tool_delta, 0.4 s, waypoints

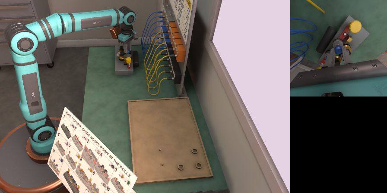R -90 900 1291, 0 100 0, -60 0 -80, 23. Base. Camera 1018, 1 71 70, 100 -2 0

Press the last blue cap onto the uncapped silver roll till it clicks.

R501500507500500500477 B500500500
